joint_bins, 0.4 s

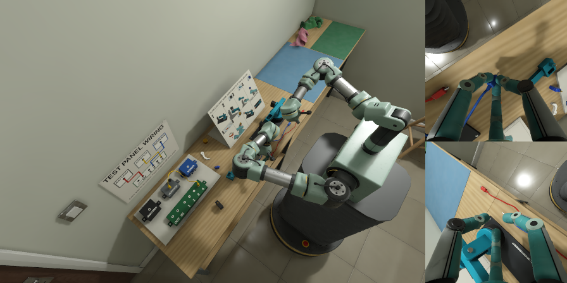R joints 100 24 -112 118 -141 135 130, 412 -215 939, 3 -59 -81, -4 81 -59, 28, tips 0 -22 147, 19 11 146, -19 11 146. L joints 89 23 -104 112 -137 119 142, 419 145 875, -1 34 -94, -5 94 34, 8, tips 0 8 146, 13 -7 150, -12 -6 150. Torso joints 354. Base. Camera 144 683 2069, 41 -34 -85, -75 -65 -10

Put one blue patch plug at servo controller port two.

124 93 99 101 132 125 137 51 128 128 128 128 128 128 128 128 128 112 156 158 143 134 100 132 1 128 128 128 128 128 128 128 128 128 128 128 128 128
